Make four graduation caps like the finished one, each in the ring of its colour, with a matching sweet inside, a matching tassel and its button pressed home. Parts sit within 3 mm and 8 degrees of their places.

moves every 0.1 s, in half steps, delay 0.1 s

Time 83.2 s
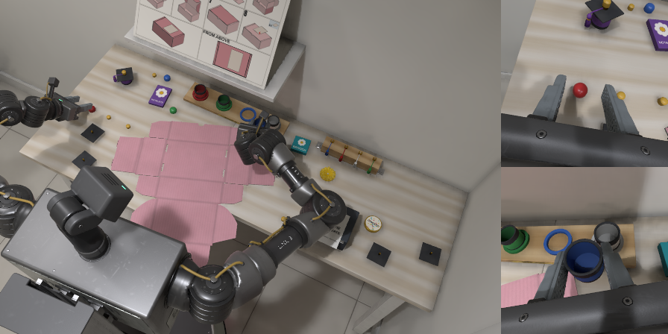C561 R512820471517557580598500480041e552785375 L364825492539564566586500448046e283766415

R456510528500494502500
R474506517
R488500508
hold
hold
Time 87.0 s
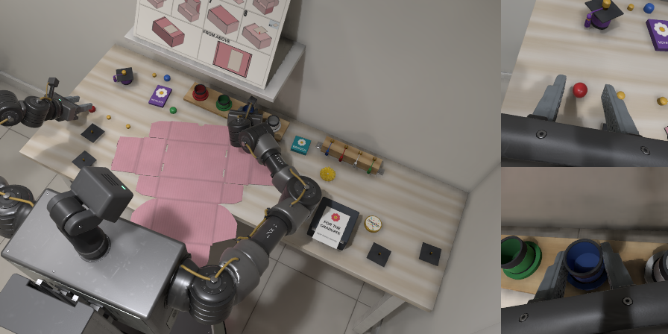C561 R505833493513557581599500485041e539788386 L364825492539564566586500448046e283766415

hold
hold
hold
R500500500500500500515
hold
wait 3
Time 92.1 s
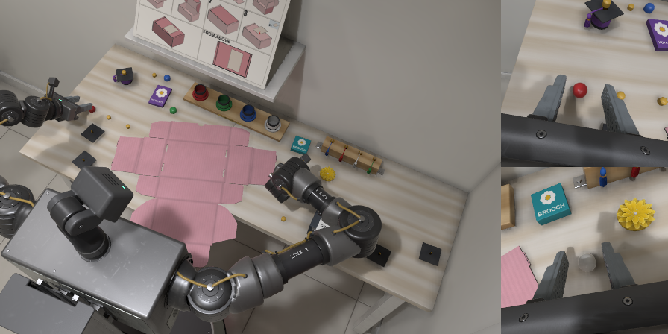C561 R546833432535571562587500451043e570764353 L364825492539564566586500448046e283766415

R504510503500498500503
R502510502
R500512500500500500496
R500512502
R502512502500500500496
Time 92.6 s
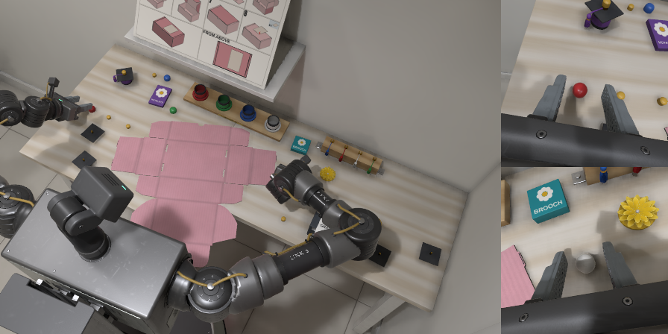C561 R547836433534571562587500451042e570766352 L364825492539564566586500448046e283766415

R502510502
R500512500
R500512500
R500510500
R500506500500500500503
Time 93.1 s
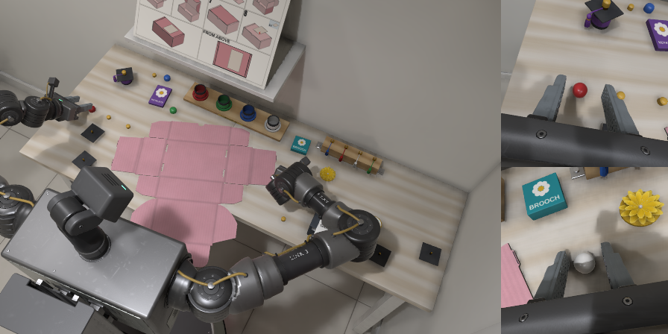C561 R547839433534571562588500452041e570768352 L364825492539564566586500448046e283766415

R500500500
hold
hold
R500500500500500500496
hold
R500500500
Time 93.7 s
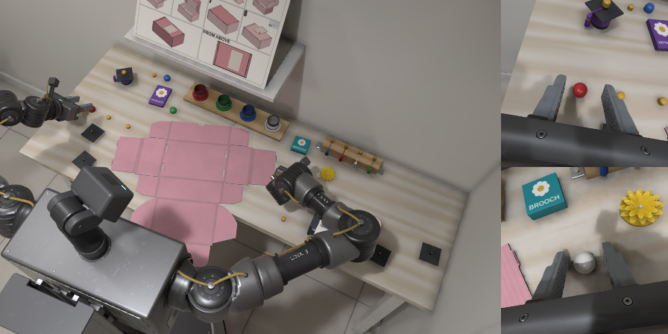C561 R547839433534571562587500452044e570768352 L364825492539564566586500448046e283766415

hold
R498498500
R496498497
R496498497
hold
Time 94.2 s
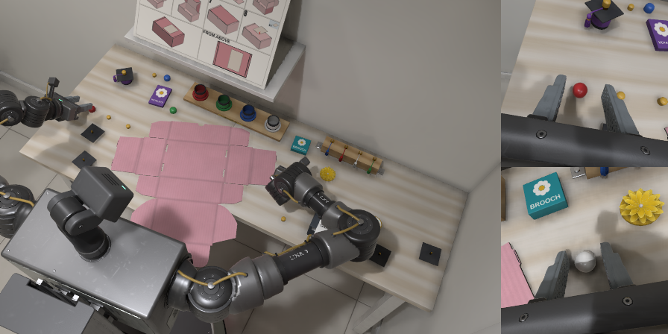C561 R547838433534571562588500452040e570768352 L364825492539564566586500448046e283766415

hold
R500500500500500500496
hold
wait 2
R500500500500500500496
hold
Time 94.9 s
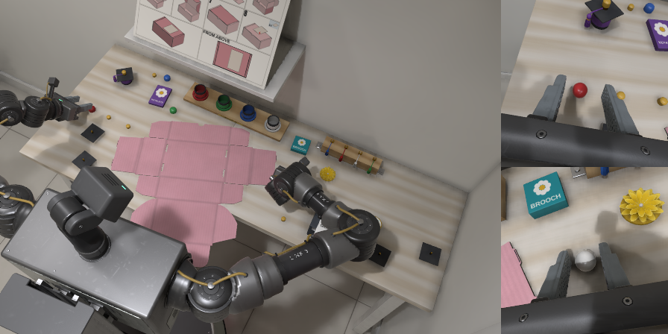C561 R546838433534571562587500452032e570768352 L364825492539564566586500448046e283766415

R500500500500500500496
hold
R500500498500500500496
hold
R500500500500500500496
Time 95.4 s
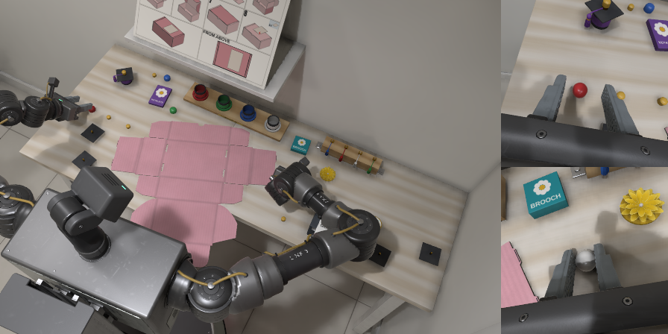C561 R546838432534571562588500452025e570768352 L364825492539564566586500448046e283766415

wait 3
R500490500
R500478500
R500458500
R497446504
R485446528500494500500
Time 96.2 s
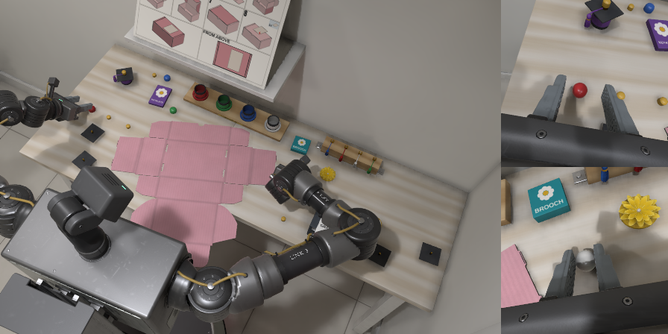C561 R546832433534571562588500452024e570764353 L364825492539564566586500448046e283766415

R471456556500486500500
R463472574500482500500
R458482582500478500500
R457488583500478500500e476498542
R459490584502478500500e476498540 Le500500500
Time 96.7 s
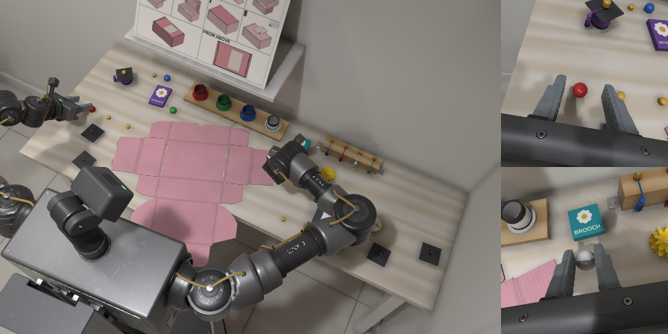C561 R538824448526571565593500464024e565761363 L364825492539564566586500448046e283766415

R459494584502478500500
R460500580502478500500
R463496576502480500500
R467498565502484500500
R475500544500488500500
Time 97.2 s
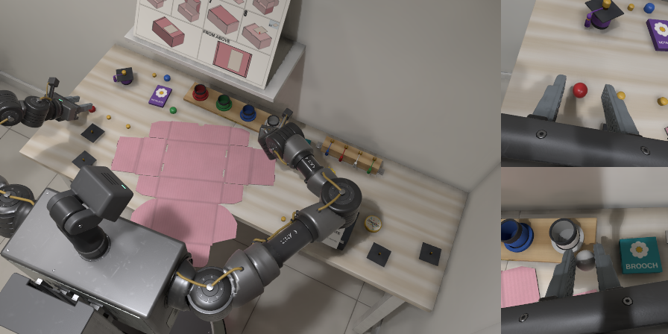C561 R529823469513571569598500481024e557762373 L364825492539564566586500448046e283766415

R483502525500492500500
R492502511
R497500504
hold
hold
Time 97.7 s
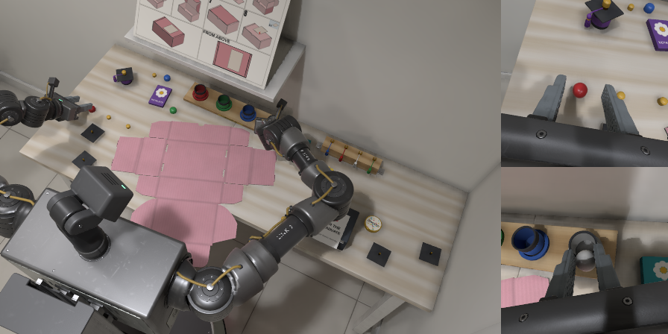C561 R526823474510571570599500486024e555762376 L364825492539564566586500448046e283766415

hold
R502500502
R501500506
R500500510
R500502512
R500502512
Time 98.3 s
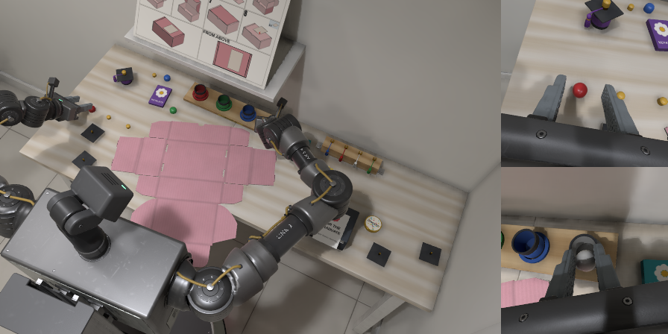C561 R526823476510571570599500486024e554762377 L364825492539564566586500448046e283766415

R500502510
R500502510
R500504510
R500504510
R500504510
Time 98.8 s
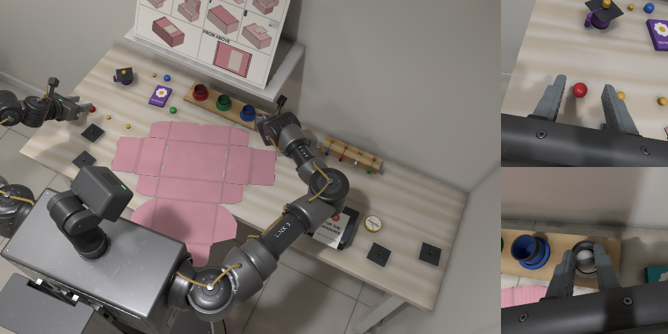C561 R526824479510571570599500486024e553763379 L364825492539564566586500448046e283766415

R502506511
R502508509
R500508508
R499508504
R500506502
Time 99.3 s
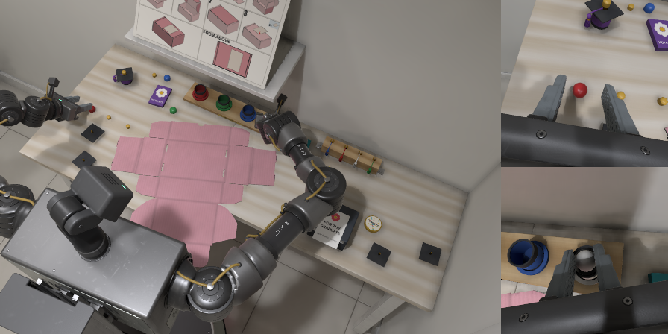C561 R526826481510571570599500486024e551764380 L364825492539564566586500448046e283766415

R500504500
hold
hold
R500502500500500500514
R500502500500500500508
hold
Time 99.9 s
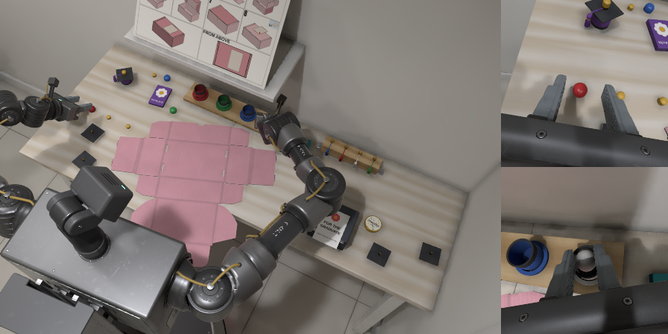C561 R526826481510571570599500486024e551765380 L364825492539564566586500448046e283766415

hold
hold
hold
R499494496 L502502502500500500503e500510500
R498486487 L502506502
R504476470 L503514505
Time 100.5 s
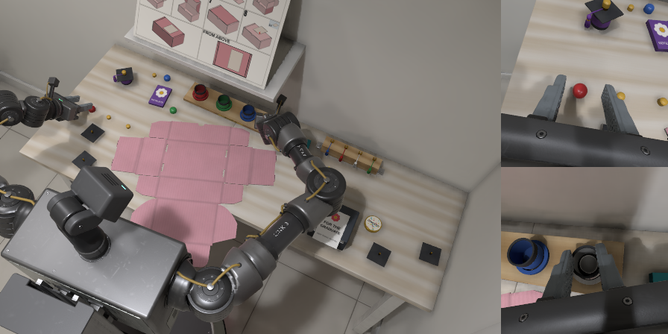C561 R526825480510571570599500486030e552764379 L364826492540564566586500448049e284768415

R513470452500504500500 L504516509500500500494
R533476435502508500500 L506522509
R550486430502512500500 L508522512
R563492429502514500500 L508522510
R569492430502514500500 L506518509
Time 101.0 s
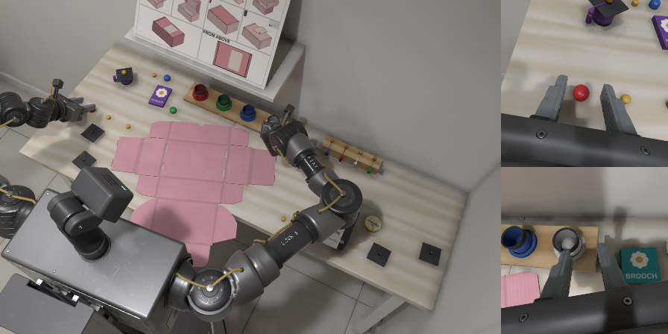C561 R535820464515570570598500479032e562762367 L366831495540564566586500448043e286770418

R569492430502514500500 L503512507
R567492429502516500500 L501506504
R567492429500516498500 L502504500500500500503
R566492431500516498500
R568490432500516500500
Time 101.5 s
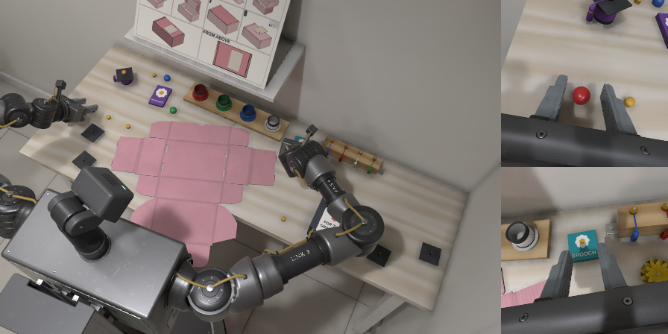C561 R552818446525568569594500466032e571761349 L366833496540564566586500448046e286771419

R570490432502518500500e525490432 L500500500500500500494
R572490434502518500500
R574492435500520498500 L500498500
R575488437500520500500 L500498500500500500504
R575488437500520500500
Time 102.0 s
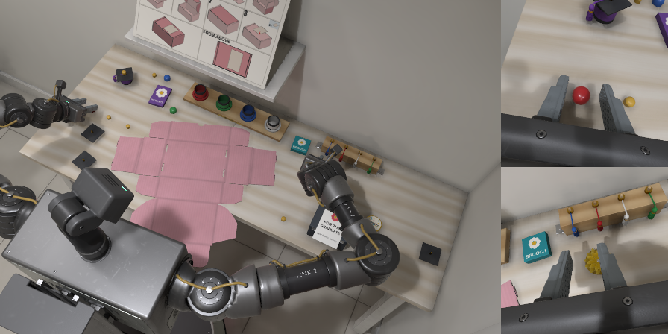C561 R568816431535567565588500452032e576760334 L366833496540564566586500448040e286771418

R577488437500520500500
R577490439500520498500
R579490438500520498500
R580490436500520500500
R576492435500520500500
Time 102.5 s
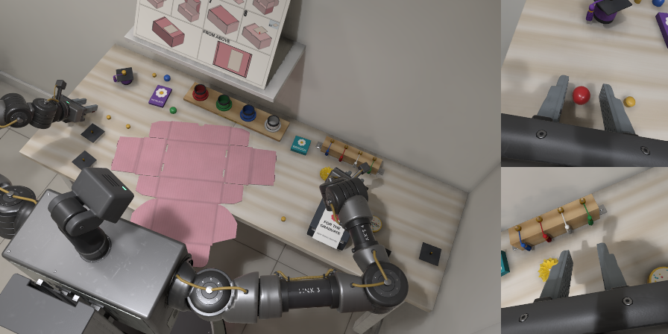C561 R590813413547567557577501436032e578760315 L366833496540564565586500448040e286771418

R576494433500520500500
R574500435500518500500
R572504434500518500500
R572510434500518500500
R570516434500518500500
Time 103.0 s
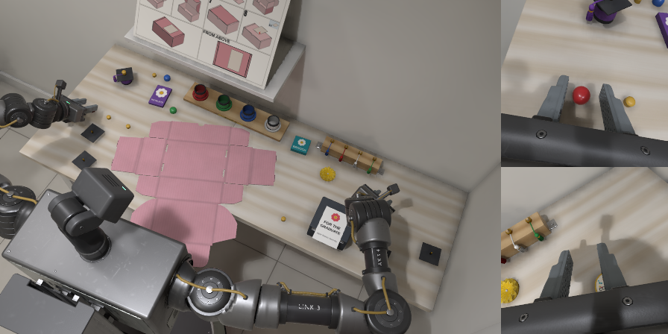C561 R607813398555567550567501425032e577761303 L366833496540564565586500448040e286771418

R572520434498518500500
R572520432498518498503
R569522436500518498500
R567524436500518500500
R565526435500518500496
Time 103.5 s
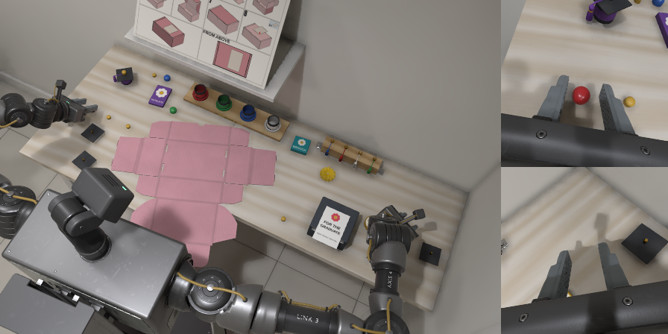C561 R625818381562567540554500416035e575763292 L366833496540564565586500448040e286771418

R563528437500518500500
R558530442500514500500
R551528447500512500500
R538522460500510498500
R521514477
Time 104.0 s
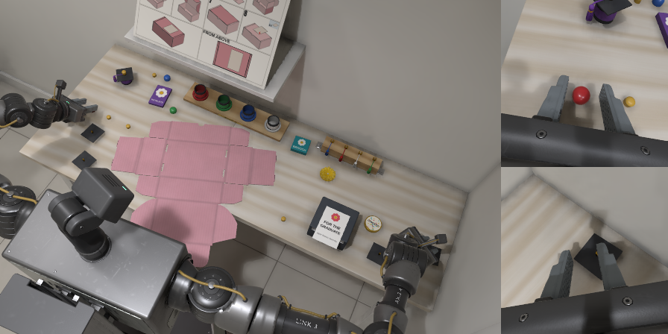C561 R641826365567567531542500409031e574764285 L366833496540564566586500448040e286771418

R510506492500502500500
hold
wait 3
L500502502
L502504502
L502508502
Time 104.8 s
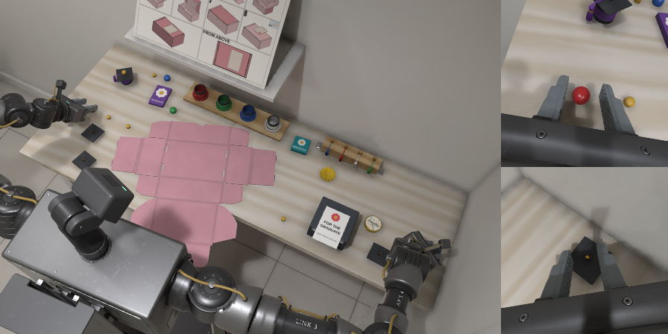C561 R642826364567567531541500409031e574764285 L366833496539564566586500448040e287771419

L502508502
L502510502
L502510502
L500512500
L500512500
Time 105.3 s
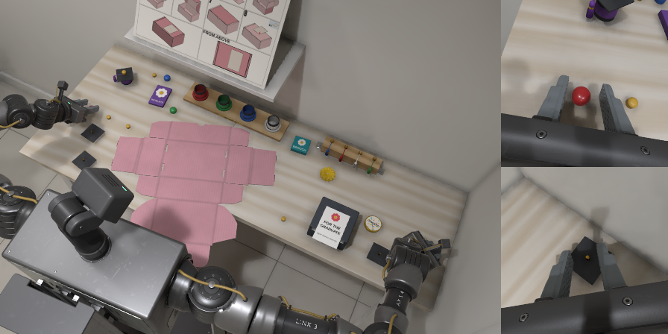C561 R642826364567567531541500409031e574764285 L367836497540564565586500448040e287772419

L500512500
L500514502
L500512500
L500510500
hold
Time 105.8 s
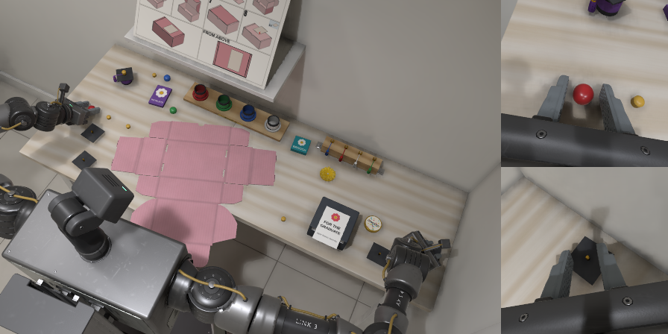C561 R642826364567567531541500409031e574764285 L367838497540564566586500448040e288773420

L500500500
hold
hold
hold
hold
hold
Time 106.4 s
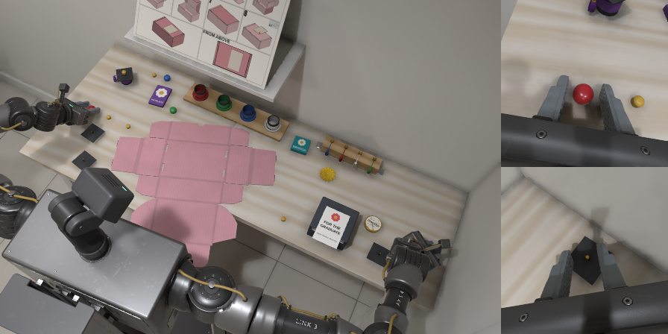C561 R642826364567567531541500409031e574764285 L367838497540564566586500448040e288773420

hold
L500498500
hold
L498496500
L498498498500498500496
hold
L500500500
L500500500500500498496
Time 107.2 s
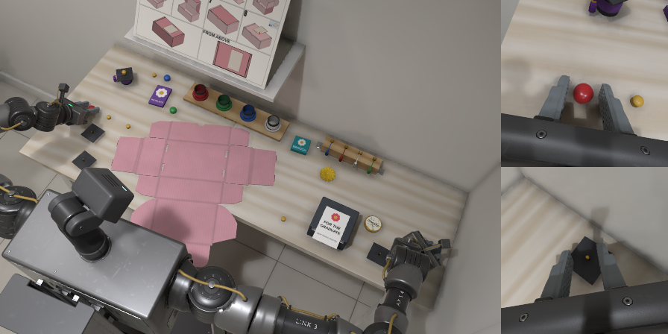C561 R642826364567567531541500409031e574764285 L367838497539564566586500449036e288773420

hold
L500500500500500500496
hold
L500500500500500500496
hold
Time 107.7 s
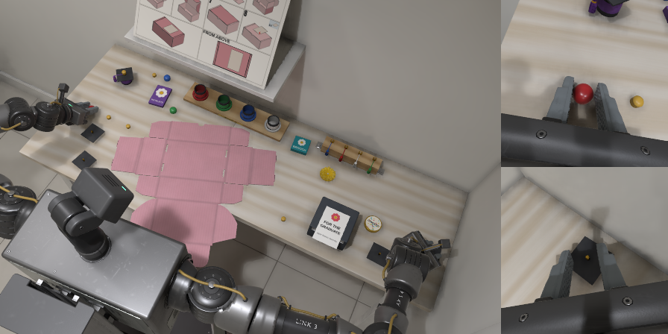C561 R642826364567567531541500409031e574764285 L367838497539564566586500449028e287773420

L500500500500500500496
hold
L500500500
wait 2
L498490500
L500478500
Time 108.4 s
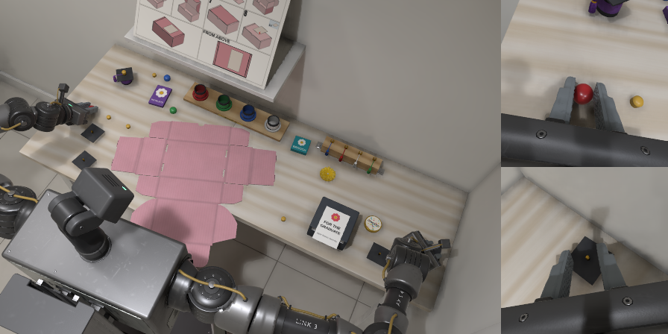C561 R642826364567567531541500409031e574764285 L367838497539564566586500449024e287773420

L502456500
L506440501
L526436503
L550444504500502500500
L570464505
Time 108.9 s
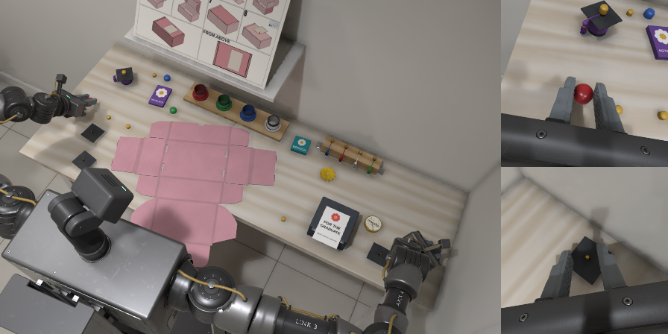C561 R642826364567567531541500409031e574764285 L372824497540564566586500449024e289770422

L584478508
L591488505
L593490504
L595490504500502500500e573498563
L594490508
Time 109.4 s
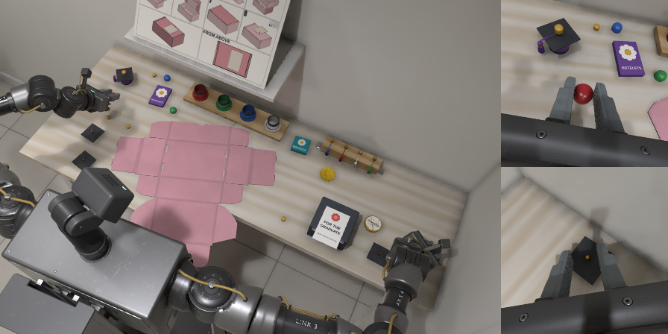C561 R642826364567567531541500409031e574764285 L392821498540564566585500448024e301772434

L592492510
L592496508
L592496510
L594496510
L594498510
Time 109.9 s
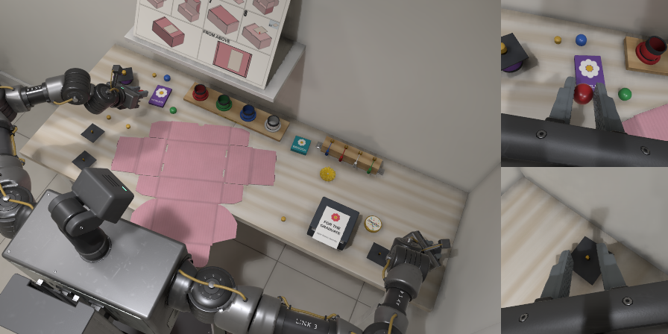C561 R642826364567567531541500409031e574764285 L416819501541564565585500447024e323772448

L594498510
L594502510
L591506511
L591508513e589498515
L591508515500502500500
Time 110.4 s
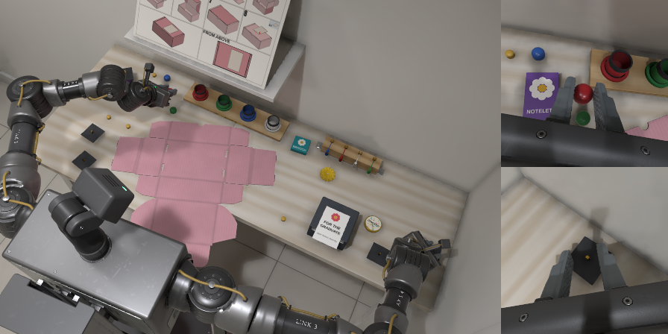C561 R642826364567567531541500409031e574764285 L442820504540564565585500448024e351772456

L585510514
L571514512
L549510509
L527506505
L510502502
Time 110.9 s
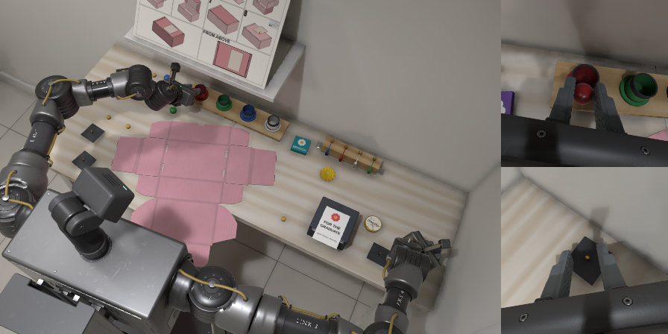C561 R642827364567567531541500409031e574764285 L458822507541564565585500447024e367773457

L502500500
hold
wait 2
L501498504
L501500506
L504500509
